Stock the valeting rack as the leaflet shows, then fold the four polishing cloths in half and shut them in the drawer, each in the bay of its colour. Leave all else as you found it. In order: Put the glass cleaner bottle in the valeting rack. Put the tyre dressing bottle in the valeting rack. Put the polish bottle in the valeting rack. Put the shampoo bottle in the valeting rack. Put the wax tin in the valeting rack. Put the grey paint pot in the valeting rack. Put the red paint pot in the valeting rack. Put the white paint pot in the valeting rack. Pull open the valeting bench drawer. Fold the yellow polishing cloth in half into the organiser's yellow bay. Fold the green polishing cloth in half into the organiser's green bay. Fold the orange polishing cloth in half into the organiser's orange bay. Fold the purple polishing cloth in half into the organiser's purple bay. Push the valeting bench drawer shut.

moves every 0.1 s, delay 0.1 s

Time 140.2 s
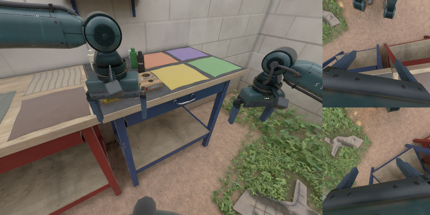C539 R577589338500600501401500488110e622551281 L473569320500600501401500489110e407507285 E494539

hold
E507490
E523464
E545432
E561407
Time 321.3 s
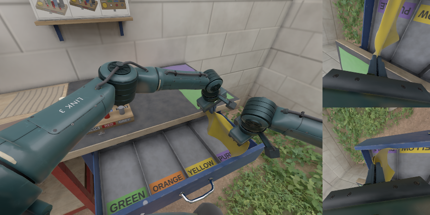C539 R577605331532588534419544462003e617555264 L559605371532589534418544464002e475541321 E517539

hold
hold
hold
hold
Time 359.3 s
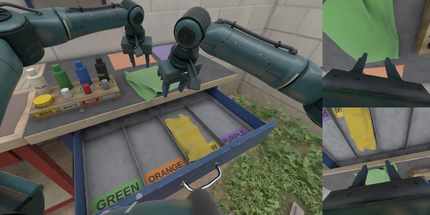C541 R510569346488594533411504454051e580539294 L477568396499593537400499499051e428520319 E514541

R493501521503500503500e490508503 L499503508503484501500
R493502521503500503500 L499502508503485500500
R494503521503500502500 L500502508503485500500
R495502520503500502500 L500502507503484500500
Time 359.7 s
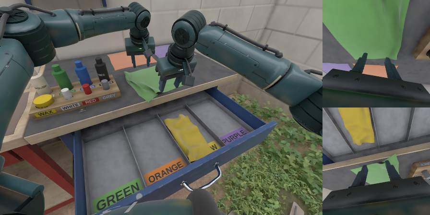C541 R506570356483592537411502454051e574541295 L476569400488591540404499473051e435520320 E514541

R495501519503500503500 L500502507503484500500
R495500516503500502500 L499502506502488501500
R496500511502500501500 L500501504502492501500
R498500506
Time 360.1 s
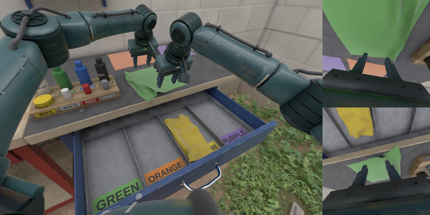C541 R504570362481590539411501454051e571542295 L476570402481590540410500457051e440521321 E514541

hold
L500500500500500500500
hold
R499500500500500500469
R495502501
R489503501
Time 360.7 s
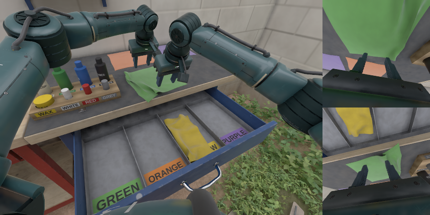C541 R504570364481590540411501454046e570542296 L476570402480589540411500454051e441521321 E514541

R483504501
R479505500
R478506499
R480507499
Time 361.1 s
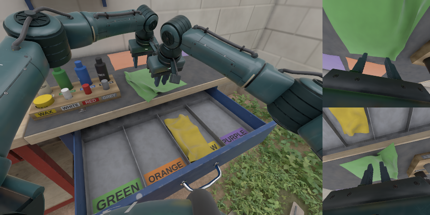C541 R498572364481590540411501454020e564542296 L476570402480589540411500455051e441521321 E514541

R482508501
R483510503
R484513504
R487515504
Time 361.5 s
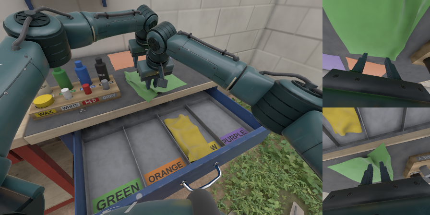C541 R489576364481590540411501454020e557543297 L476570402480589540411500455051e441521321 E514541

R491514504
R494511503
R498508502
R500507501
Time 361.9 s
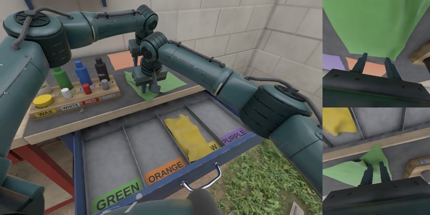C541 R485582366481590540411501454020e552545296 L476570402480589540411500455051e441521321 E514541

R501505500
R501503499
hold
hold
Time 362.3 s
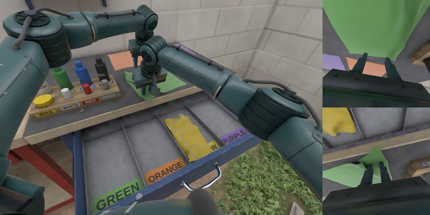C541 R485583366480589540411501454020e552546296 L476570402480589540411500455051e441521321 E514541

R497503498
R494503497
R490503495
R487503494
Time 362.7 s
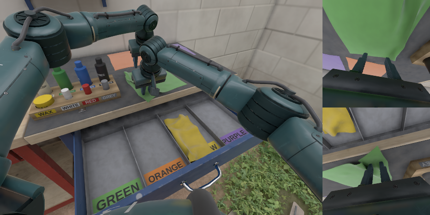C541 R484583366481589541411502454019e551546296 L476570402480589540411500455051e441521321 E514541

R486504494
R485504494
R485504494
R485504494
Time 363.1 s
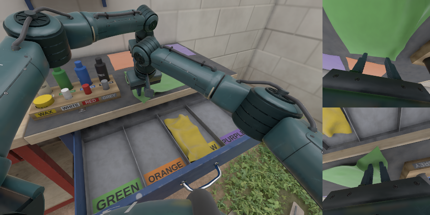C541 R480583364481589541411502454019e548546296 L476570402480589540411500455051e441521321 E514541

R485504494
R485504493
R487504494
R490503495
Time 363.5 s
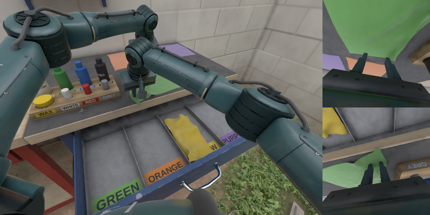C541 R475583362481589541411502454019e544546295 L476570402480589540411500455051e441521321 E514541

hold
R496503498
hold
hold
R498498499e501496500 L498502502
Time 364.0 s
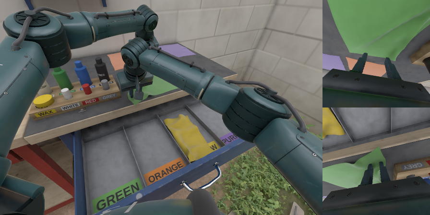C541 R473583361481589541411502454019e543546295 L476570402480589540411500455051e441521321 E514541

R501493499e504493501 L497504504499499500500e504502500
R508489503 L495506506e505501501
R511489504 L496505506500499499500
R508494503 L497506504
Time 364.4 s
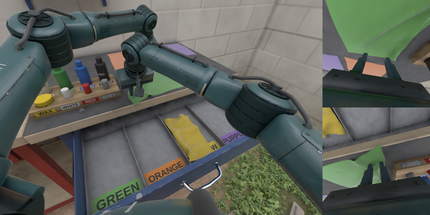C541 R475580361481590540411501454020e545543295 L475571403479590539411500454051e443522321 E514541

hold
hold
hold
R508500504499499500533 L497503502499500500505
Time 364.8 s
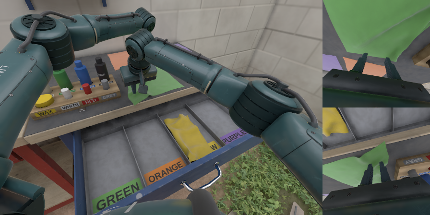C541 R477579362481590540411501454020e546542296 L474572404480590539412501453051e443522322 E514541

R516499507 L495506505499499500500
R519499510499499500500 L495509506
R517500510 L496510506499499500497
R517502511499499499500 L495510506
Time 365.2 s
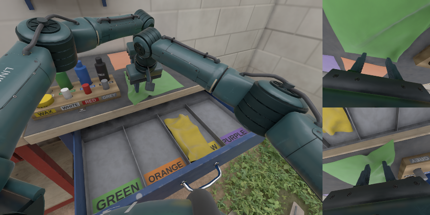C541 R483578365480590538412501452044e550543296 L472575406480590538412500452056e445525322 E514541

R518504511499498499500 L497510506500498499500
R517505511 L496510505
R517506511499498500500 L496509505500499500500
R514506509 L496507504499499500500
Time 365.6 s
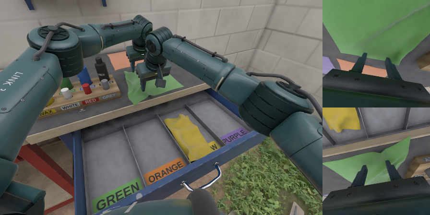C541 R489580369480591537413501451053e552543296 L471579408480591537413501451053e446528323 E514541

R510504507 L498506503
R505502503
hold
R500500500 L500500500
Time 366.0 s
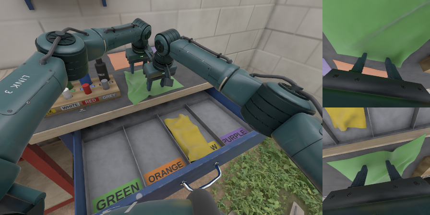C541 R494581372479591536414501449053e553544296 L470581410479591536413500450053e448530323 E514541

hold
L500501500
R499502500 L501502500
R499504500 L502504500
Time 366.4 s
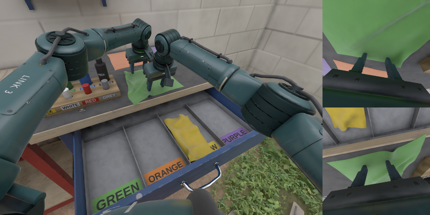C541 R494581372480591536414501449053e553544296 L470581410479591536413500450053e448530323 E514541

R500505500 L502504500
R500504500 L501503500
L501502500
R500502500 L501502500
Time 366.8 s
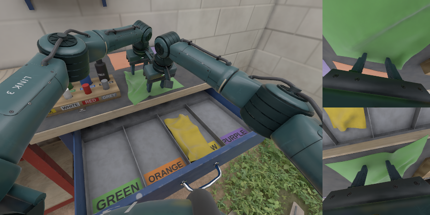C541 R494583372480591536414501449053e553545296 L470583410479591536413500450053e448531323 E514541

hold
hold
R500502500500500500497 L500502500500500500497
hold
R500502500499500500497 L500502500500500500497
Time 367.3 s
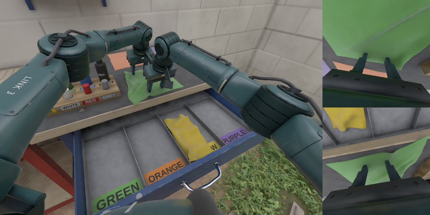C541 R494583372480591537414501449050e553545296 L470583410479591536413500450050e448531323 E514541

hold
R500502500500500500497 L500502501500500500497
hold
R500502500499500500497 L500502500500500499497
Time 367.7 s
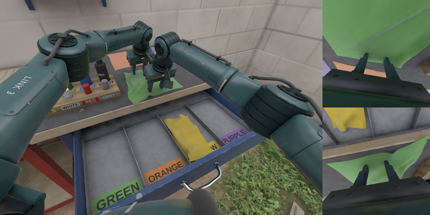C541 R494583372480591537414501449045e553545296 L470583410479591537413500450045e448531323 E514541

hold
R500502500500500500497 L500502501499500500497
hold
R500502500499500500497 L500502500500500500497
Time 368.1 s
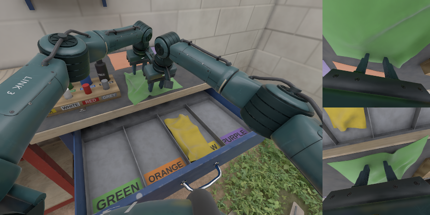C541 R494583372480591537414501449040e553545296 L470583410479591536413500450039e448531323 E514541

hold
R500502500500500500497 L499502500500500500497
hold
R500502501500500500497 L500502501500500500497
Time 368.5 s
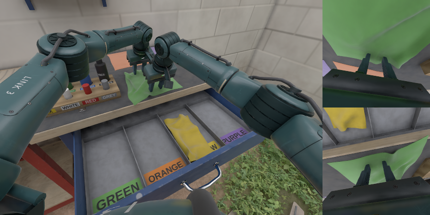C541 R494583372480591537414501449035e553545296 L470583410479591537413500450034e448531323 E514541

hold
R500502500499500500497 L500502501499500500497
hold
R500502501500500500497 L499502500500500500497
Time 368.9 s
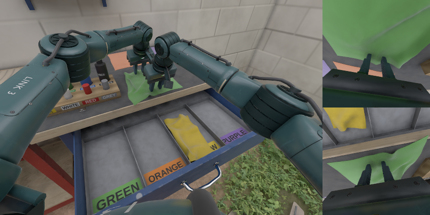C541 R494583372479591536414501449030e553545296 L471583410479591536413500450029e449531323 E514541

hold
R500502500500500500497 L499502500500499500497
hold
R501502500499500500497 L499502501500500500497
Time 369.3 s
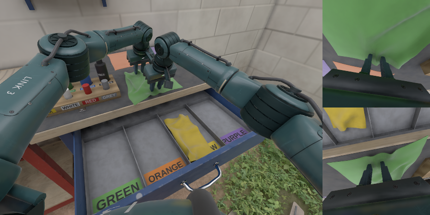C541 R493583372479591537414501449024e553545296 L470583410479591536414500450024e448531323 E514541

hold
R500502501500500499497 L499502500500500500497
hold
R500502500500500500497 L500502501499500500497
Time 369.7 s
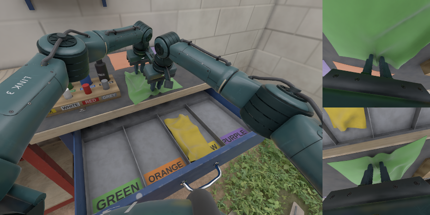C541 R494583372480591537414501449019e553545296 L470583410479591537414500450019e448531323 E514541

hold
R501502501499500500497 L500502500500500500497
hold
R501502500500500500497 L499502501500500500497
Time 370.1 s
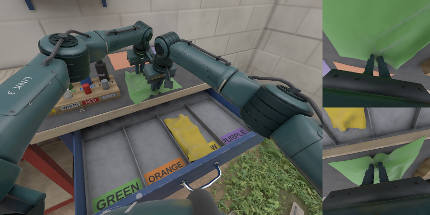C541 R494583372480591536414501449014e553545296 L471583410479591537413500450013e448531323 E514541

hold
R500502501500500500497 L499502500500500500497
hold
R500502500499500500497 L499502501500500500497
